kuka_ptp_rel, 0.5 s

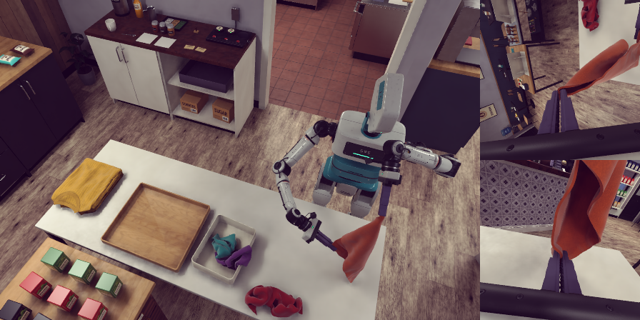R joints 46 32 -51 76 112 -53 -77, 566 -15 149, 17 91 -38, 98 -13 13, 3. L joints 129 16 -84 76 77 -97 -27, 584 86 579, 74 11 -66, -66 -5 -75, 4. Torso joints 402. Base. Camera 1414 -186 1721, -59 -23 -77, -36 93 -1

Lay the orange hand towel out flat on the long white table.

R: PTP_REL {A1 1.51, A2 11.09, A3 -2.67, A4 17.01, A5 -13.26, A6 8.76, A7 14.30}
R: GRIP(0.0)
L: PTP_REL {A1 -0.57, A2 3.24, A3 0.85, A4 1.50, A5 0.80, A6 0.23, A7 15.70}
L: GRIP(1.4)
